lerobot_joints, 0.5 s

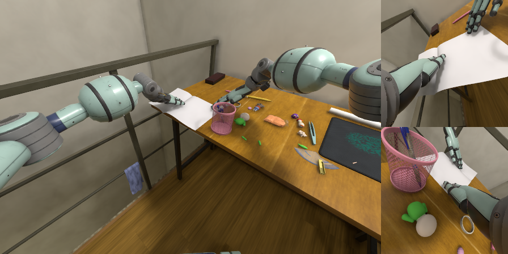R joints 103 27 -124 50 -37 58 121, 694 -228 742, -5 -11 -99, 43 90 -12, 29, tips 55 104 74, 27 143 97, 5 153 102, -17 145 98. L joints 81 22 -79 68 65 -58 23, 712 65 727, 2 -1 -100, -90 44 -2, 30, tips 55 -104 74, 26 -144 97, 4 -154 100, -18 -145 97. Torso joints 166. Camera 131 -4 1123, 78 -3 -62, -4 -100 0
{"right_j1.pos": 103.2, "right_j2.pos": 27.2, "right_j3.pos": -124.1, "right_j4.pos": 49.6, "right_j5.pos": -36.6, "right_j6.pos": 58.4, "right_j7.pos": 120.9, "right_grip.pos": 31, "right_thumb_x.pos": 55.2, "right_thumb_y.pos": 104.0, "right_thumb_z.pos": 74.0, "right_index_x.pos": 26.7, "right_index_y.pos": 143.3, "right_index_z.pos": 96.8, "right_middle_x.pos": 4.6, "right_middle_y.pos": 153.3, "right_middle_z.pos": 101.8, "right_ring_x.pos": -17.4, "right_ring_y.pos": 144.8, "right_ring_z.pos": 97.6, "left_j1.pos": 80.9, "left_j2.pos": 21.8, "left_j3.pos": -78.6, "left_j4.pos": 68.4, "left_j5.pos": 64.9, "left_j6.pos": -58.1, "left_j7.pos": 22.5, "left_grip.pos": 31, "left_thumb_x.pos": 55.4, "left_thumb_y.pos": -104.2, "left_thumb_z.pos": 74.2, "left_index_x.pos": 26.2, "left_index_y.pos": -143.5, "left_index_z.pos": 96.8, "left_middle_x.pos": 4.0, "left_middle_y.pos": -154.5, "left_middle_z.pos": 100.3, "left_ring_x.pos": -17.6, "left_ring_y.pos": -145.1, "left_ring_z.pos": 97.4, "t1.pos": 165.9}

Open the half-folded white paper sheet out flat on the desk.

{"right_j1.pos": 103.0, "right_j2.pos": 26.6, "right_j3.pos": -124.5, "right_j4.pos": 48.8, "right_j5.pos": -36.9, "right_j6.pos": 59.1, "right_j7.pos": 121.0, "right_grip.pos": 28, "right_thumb_x.pos": 56.1, "right_thumb_y.pos": 103.6, "right_thumb_z.pos": 74.0, "right_index_x.pos": 26.9, "right_index_y.pos": 143.0, "right_index_z.pos": 97.1, "right_middle_x.pos": 5.0, "right_middle_y.pos": 148.9, "right_middle_z.pos": 106.8, "right_ring_x.pos": -17.3, "right_ring_y.pos": 143.9, "right_ring_z.pos": 98.4, "left_j1.pos": 83.5, "left_j2.pos": 17.9, "left_j3.pos": -77.3, "left_j4.pos": 64.1, "left_j5.pos": 67.8, "left_j6.pos": -61.8, "left_j7.pos": 19.5, "left_grip.pos": 27, "left_thumb_x.pos": 55.6, "left_thumb_y.pos": -104.2, "left_thumb_z.pos": 74.1, "left_index_x.pos": 27.2, "left_index_y.pos": -143.5, "left_index_z.pos": 96.8, "left_middle_x.pos": 3.9, "left_middle_y.pos": -149.6, "left_middle_z.pos": 106.3, "left_ring_x.pos": -17.8, "left_ring_y.pos": -144.7, "left_ring_z.pos": 97.7, "t1.pos": 165.8}
